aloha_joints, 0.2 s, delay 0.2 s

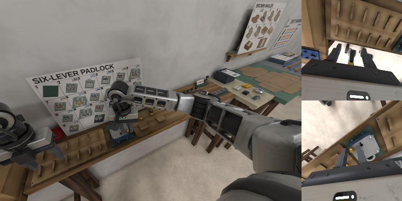R joints 60 22 -68 93 -117 100 81, 444 -71 56, 0 0 -100, 32 95 0, 29. L joints 100 49 -114 110 -89 73 -117, 412 207 92, 0 0 -100, 6 -100 0, 61. Torso joints 405. Base. Camera 117 -36 488, 70 -32 -64, -42 -91 0
[1.748, 0.856, -1.988, 1.928, -1.558, 1.268, -2.036, 0.56, 1.050, 0.384, -1.187, 1.620, -2.049, 1.746, 1.421, 0.26, 0.405, 0.000, 0.000, 0.000]

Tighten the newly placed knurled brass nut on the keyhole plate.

[1.748, 0.855, -1.989, 1.928, -1.558, 1.267, -2.035, 0.56, 1.135, 0.409, -1.300, 1.616, -1.966, 1.670, 0.577, 0.18, 0.405, 0.000, 0.000, 0.000]
